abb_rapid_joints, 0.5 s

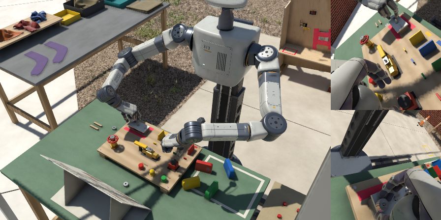R joints 38 55 -45 89 100 -98 -104, 436 -316 925, 1 1 -100, -62 78 0, 25, tips 14 26 125, 24 67 125, 7 67 125, -10 40 64, -21 39 58. L joints 65 29 -69 85 92 -67 -43, 551 30 992, 0 -1 -100, 0 100 -1, 41, tips 15 -19 124, 24 -75 126, 7 -74 125, -10 -40 66, -22 -39 60. Torso joints 788. Base. Camera 1294 532 2013, -61 -44 -65, -57 82 -3
T_ROB_R: MoveAbsJ [38.3,55.3,-44.7,88.9,99.6,-97.8,-104.1], vmax, fine, tool0;
T_ROB_R: g_MoveTo 25.5;
T_ROB_R: Set_thumb [14.4,26.3,124.5];
T_ROB_R: Set_index [23.6,66.6,125.2];
T_ROB_R: Set_middle [6.7,67.0,125.1];
T_ROB_R: Set_ring [-10.1,39.9,63.9];
T_ROB_R: Set_little [-21.3,39.4,58.1];
T_ROB_L: MoveAbsJ [64.5,28.8,-69.0,85.0,91.7,-66.9,-42.9], vmax, fine, tool0;
T_ROB_L: g_MoveTo 40.7;
T_ROB_L: Set_thumb [15.2,-18.8,124.5];
T_ROB_L: Set_index [23.6,-74.6,125.5];
T_ROB_L: Set_middle [6.5,-74.4,125.4];
T_ROB_L: Set_ring [-10.1,-40.3,65.8];
T_ROB_L: Set_little [-21.6,-38.7,59.9];
Set_torso [788.1];
Set_base [0.0,0.0,0.0];

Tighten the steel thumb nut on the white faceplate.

T_ROB_R: MoveAbsJ [43.7,51.6,-50.2,85.8,96.2,-106.0,-115.2], vmax, fine, tool0;
T_ROB_R: g_MoveTo 25.6;
T_ROB_R: Set_thumb [14.6,26.3,124.5];
T_ROB_R: Set_index [23.8,67.4,125.9];
T_ROB_R: Set_ring [-10.1,39.9,65.4];
T_ROB_R: Set_little [-21.1,39.4,58.9];
T_ROB_L: MoveAbsJ [64.4,28.8,-68.9,84.8,91.8,-66.9,-43.1], vmax, fine, tool0;
T_ROB_L: g_MoveTo 40.8;
T_ROB_L: Set_thumb [15.3,-18.5,124.5];
T_ROB_L: Set_index [23.5,-74.6,125.5];
T_ROB_L: Set_middle [6.5,-74.5,125.4];
T_ROB_L: Set_ring [-10.1,-40.4,65.6];
T_ROB_L: Set_little [-21.4,-38.7,59.9];
